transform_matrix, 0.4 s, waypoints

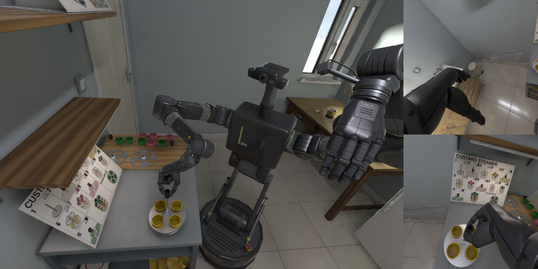R 528 -164 198, 38 15 -91, 36 -93 0, 9, tips 16 29 124, 15 61 126, 7 44 67, -10 41 60, -21 41 54. L 421 245 528, 0 0 -100, -100 0 0, 96, tips 15 12 123, 21 -106 124, 4 -106 125, -13 -107 122, -28 -104 102. Base. Camera 863 160 783, -72 -42 -56, -55 83 9
right matrix: 0.854 0.356 0.380 0.528 0.325 -0.934 0.147 -0.164 0.408 -0.002 -0.913 0.198; gripper: 0.009; thumb: 0.016 0.029 0.124; index: 0.015 0.061 0.126; middle: 0.007 0.044 0.067; ring: -0.010 0.041 0.060; little: -0.021 0.041 0.054
left matrix: -0.001 -1.000 -0.001 0.421 -1.000 0.001 0.001 0.245 -0.001 0.001 -1.000 0.528; gripper: 0.096; thumb: 0.015 0.012 0.123; index: 0.021 -0.106 0.124; middle: 0.004 -0.106 0.125; ring: -0.013 -0.107 0.122; little: -0.028 -0.104 0.102
base: 0.000 0.000 0.000

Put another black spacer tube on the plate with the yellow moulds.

right matrix: 0.854 0.356 0.380 0.528 0.324 -0.935 0.147 -0.164 0.408 -0.003 -0.913 0.186; gripper: 0.000; thumb: 0.016 0.033 0.123; index: 0.016 0.056 0.125
left matrix: -0.001 -1.000 0.000 0.421 -1.000 0.001 0.002 0.245 -0.002 0.000 -1.000 0.528
